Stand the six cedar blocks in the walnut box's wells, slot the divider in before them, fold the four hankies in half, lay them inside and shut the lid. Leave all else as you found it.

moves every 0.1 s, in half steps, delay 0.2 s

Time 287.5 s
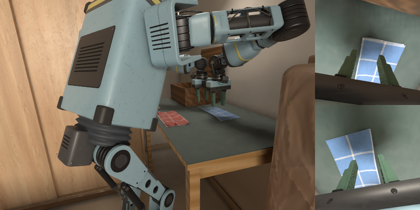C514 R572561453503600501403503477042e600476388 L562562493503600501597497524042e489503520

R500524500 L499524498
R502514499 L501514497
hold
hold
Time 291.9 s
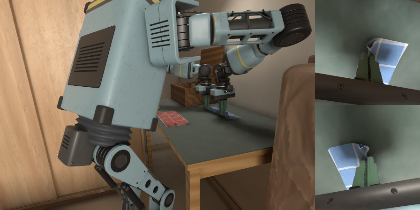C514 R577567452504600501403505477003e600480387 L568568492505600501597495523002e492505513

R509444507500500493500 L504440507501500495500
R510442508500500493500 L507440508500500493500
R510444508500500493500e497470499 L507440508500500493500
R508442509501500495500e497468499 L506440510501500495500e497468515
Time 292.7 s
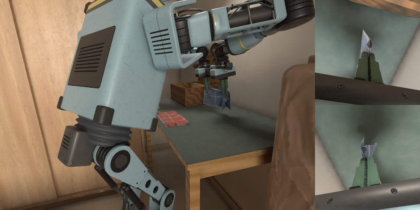C514 R580542457514599504404515477002e599468385 L571542497515599503596485523002e491493521

R493432536500500496500 L494434534501500497500
R492432535501500495500e490462531 L496432533501500495500
R493434536e488458530 L493432536
R493438539501500497500 L490436538502500496500
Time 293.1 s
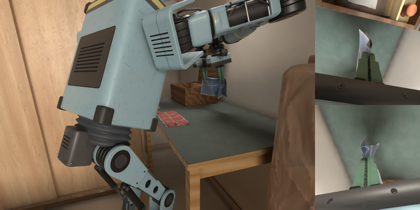C514 R578527465518598504404518477002e598461391 L569527504518598504596482523002e488486526

R488458555501500497500 L488458555501500497500
R485476574501500497500 L485474574501500497500
R484488584501500497500 L483486586501500497500
R483486586501500497500 L484486588
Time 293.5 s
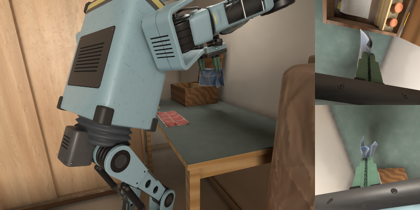C514 R576516475520598505405521477002e595454400 L567516515520598505595479523002e484479531

R483486586501500497500 L483486586501500497500
R484486588501500497500e464490581 L482486585501500497500e468488525
R484488588502500496500e460490579 L481486586501500497500
R483488586 L480484584501500497500
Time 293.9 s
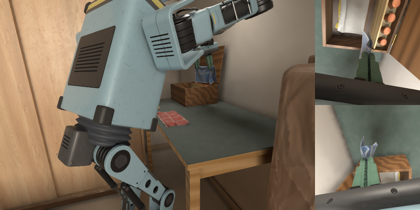C514 R573513494522597505405522477002e590452418 L563513533522597505595477522002e478478537

R484492579 L483492577501500497500
R488496570 L484498572
R490498566501500497500 L486502571
R488498567 L488500570
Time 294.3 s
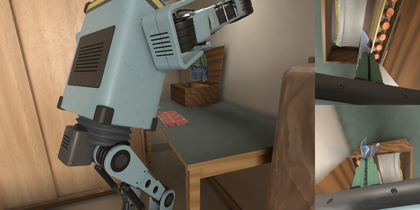C514 R569510512523597505405524477002e581451434 L559510551524597505594476522002e472476541

R486500566 L486498571501500497500
R486500566 L486498571
R487498568501500497500 L488498570
R491500563 L489500564502498499500
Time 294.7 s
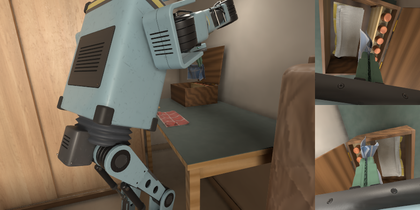C514 R567510526524597505406524478002e572454447 L556510566525597505594475522002e471476542

R498510540502500496500 L495510540503498498500
R502522515 L502522515
R505528501 L506526503501500497500
R506526499501500497500 L507524500501500497500
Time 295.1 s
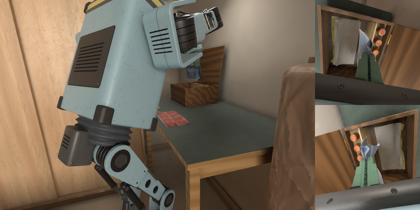C514 R565511537526597506406526478002e561458457 L554512577525597506594474523002e472474541

R504516500 L503516501
hold
hold
hold
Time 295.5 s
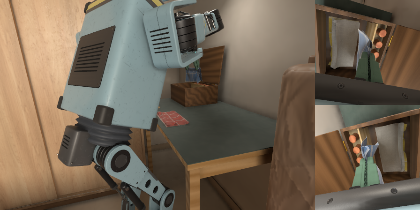C514 R566516537527596506406527478002e562460457 L555516577526596507594473523002e472477542

hold
hold
hold
R501524497495500499500 L502522499
R501548497492502498500 L503546501
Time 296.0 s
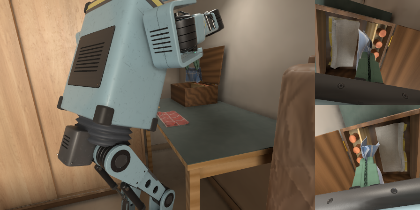C514 R566516537527596506406527478002e562460457 L555516577526596507594473523002e472477542

R502558499489504497500 L502560503
R503552501489504497500 L505554504
R507548500493502495500 L508548502502500496500
R513546502498500492500 L513544502502500492500e496522505
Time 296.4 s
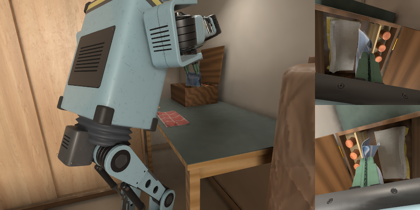C514 R566525537528596500406527478002e560465460 L556525577526596506594473523002e472482542

R517544502499500491500 L514546504502500492500e497520502
R515544503499502491500 L516544507502500492500
R516544504499502491500 L516544507502500492500
R514542504498500492500 L513542506502500492500
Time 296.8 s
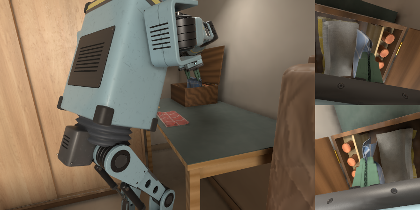C514 R568535537533594498408532478002e557471462 L559535577531595507592468522002e472487542

R510524501499500494500 L507526505
hold
R502500499
hold
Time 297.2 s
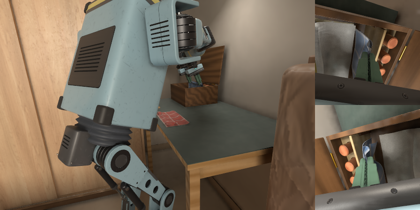C514 R571542538537593497409536478002e555476464 L561542578535593508591464522002e472491541

hold
hold
hold
hold
hold
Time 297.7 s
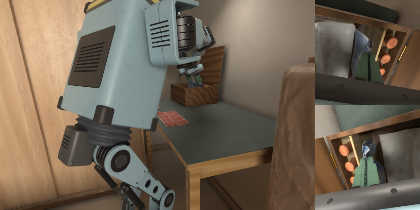C514 R571542538537593497409536478002e555476464 L561542578535593508591464522002e472491540

R503506498 L501506502
R506516499499500498500 L504514502502500499500
R509522499 L504518502501500497500
R505520501 L504516502
R496514498 L494512501501500502500
